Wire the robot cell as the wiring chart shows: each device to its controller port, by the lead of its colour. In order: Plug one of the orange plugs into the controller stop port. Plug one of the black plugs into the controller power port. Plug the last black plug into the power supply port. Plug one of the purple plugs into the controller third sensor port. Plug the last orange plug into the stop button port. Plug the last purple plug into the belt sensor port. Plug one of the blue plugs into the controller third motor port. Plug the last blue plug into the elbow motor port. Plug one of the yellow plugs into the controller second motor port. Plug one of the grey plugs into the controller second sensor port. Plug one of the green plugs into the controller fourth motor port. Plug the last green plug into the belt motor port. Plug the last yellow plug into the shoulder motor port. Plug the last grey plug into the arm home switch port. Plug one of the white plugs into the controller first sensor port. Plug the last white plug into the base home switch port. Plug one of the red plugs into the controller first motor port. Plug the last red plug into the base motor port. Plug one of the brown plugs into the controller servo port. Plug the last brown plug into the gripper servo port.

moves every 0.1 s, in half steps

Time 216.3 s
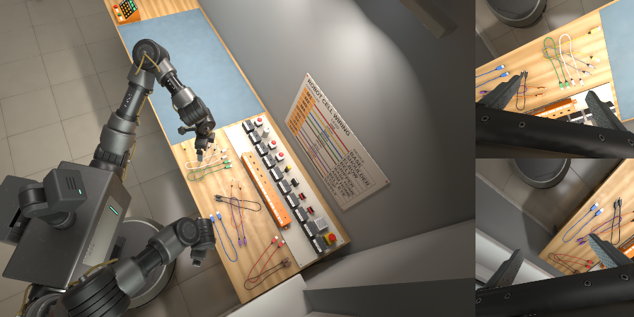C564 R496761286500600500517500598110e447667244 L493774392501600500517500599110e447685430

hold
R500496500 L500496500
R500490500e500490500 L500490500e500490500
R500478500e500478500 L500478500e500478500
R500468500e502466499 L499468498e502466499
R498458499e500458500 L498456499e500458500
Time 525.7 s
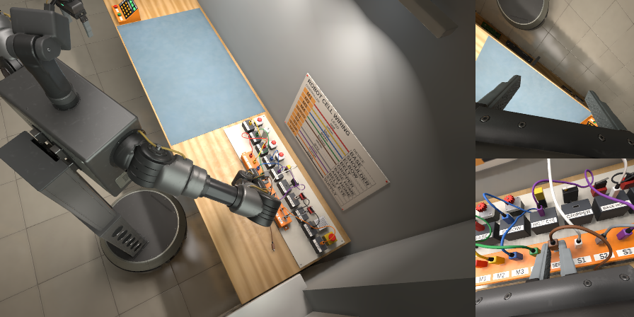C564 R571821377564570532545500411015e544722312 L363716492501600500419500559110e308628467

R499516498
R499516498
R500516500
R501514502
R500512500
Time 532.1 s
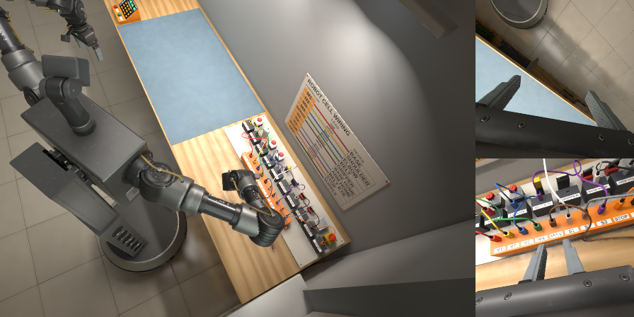C564 R555811368558577528540503408036e548729298 L363748491501600500419500559110e308660467

R496502466491536534500
R507506452489550541500
R514510442488560545500
R523510429490570543500
R529510421492574536500
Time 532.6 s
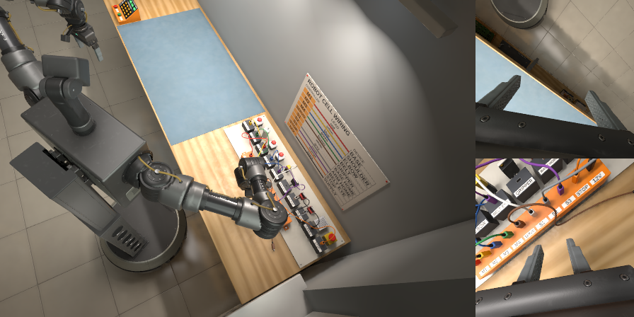C564 R557812355536593501495503400040e550725303 L363748491501600500419500559110e308660467

R534508415495574524500
R537508412494572516500
R538508410492572507500e494488481
R540506409487572500500e500482494
R541504411483572492500e506480513
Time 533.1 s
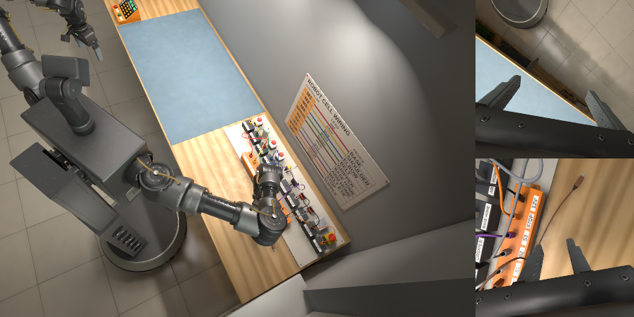C564 R565814336522596480445495417040e548722297 L363748491501600500419500559110e308660467

R540504409478572488500e510484528
R540504407468570482500e519482557
R540504407460568476500e525480586
R537500414450562471500e527488621
R533500422445554470500e522510639
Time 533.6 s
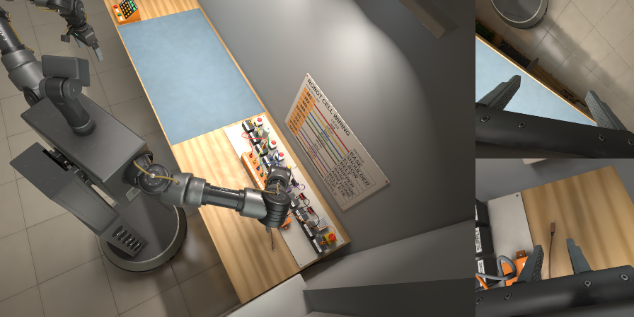C564 R575815313514580441406493468040e552717311 L363748491501600500419500559110e308660467

R527510436448542471500e512536640
R521530452456530477500e499566619
R512552469471516486500
R507562481483508492500
R502552491493502498500
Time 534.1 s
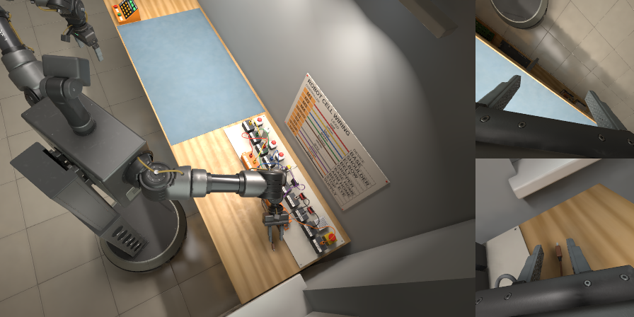C564 R579825304510559420401500488040e553731336 L363748492501600500419500559110e308660467

R499536496
R498518501
hold
hold
hold
R501508496500500500483 L500500500
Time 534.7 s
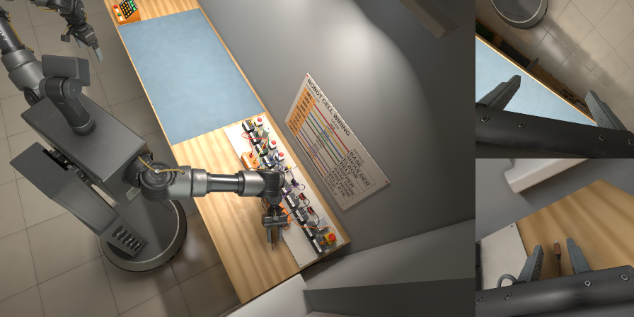C564 R579828303510559420401500487040e552736338 L363748491501600500419500559110e308660467

R501516489
R502526485
R503534482e491532492
R504538484e490538493
R502538487e488536493
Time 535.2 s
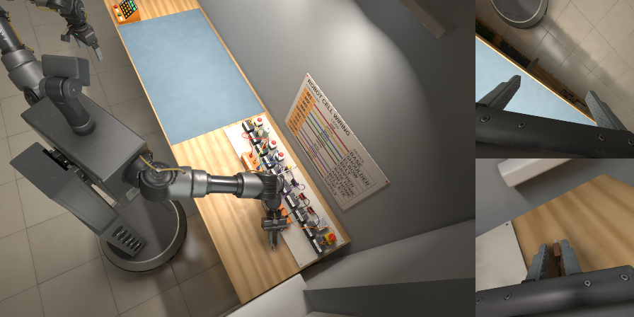C564 R580834300510558419401500488023e550742337 L363748492501600500419500559110e308660467

R502532493e489532497
R501524498e491524496
R498520499501500504477
R498516499
hold
